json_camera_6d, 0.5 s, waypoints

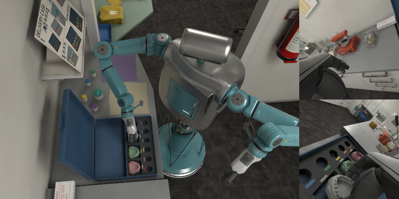R -96 195 1520, -4 54 84, 19 83 -52, 51, tips 15 10 124, 21 74 125, 4 78 125. L 326 279 1065, -4 54 84, 71 -58 40, 96, tips 15 12 123, 21 -106 124, 4 -106 125. Base. Camera 1454, 4 -54 -84
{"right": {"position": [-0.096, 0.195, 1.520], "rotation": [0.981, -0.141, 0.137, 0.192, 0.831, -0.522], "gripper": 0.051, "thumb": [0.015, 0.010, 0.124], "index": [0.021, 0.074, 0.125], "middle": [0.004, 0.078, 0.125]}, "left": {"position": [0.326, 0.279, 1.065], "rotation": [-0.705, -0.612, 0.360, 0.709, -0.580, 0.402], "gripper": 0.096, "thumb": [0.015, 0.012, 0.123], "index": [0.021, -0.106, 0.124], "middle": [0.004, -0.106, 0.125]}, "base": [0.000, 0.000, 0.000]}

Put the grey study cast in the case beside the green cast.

{"right": {"position": [-0.097, 0.202, 1.530], "rotation": [0.981, -0.140, 0.137, 0.192, 0.831, -0.523], "gripper": 0.037, "thumb": [0.017, 0.037, 0.120], "index": [0.020, 0.056, 0.121], "middle": [0.004, 0.068, 0.123]}, "left": {"position": [0.326, 0.279, 1.065], "rotation": [-0.705, -0.612, 0.360, 0.709, -0.580, 0.402], "gripper": 0.096, "thumb": [0.015, 0.012, 0.123], "index": [0.021, -0.106, 0.124], "middle": [0.004, -0.106, 0.125]}, "base": [0.000, 0.000, 0.000]}
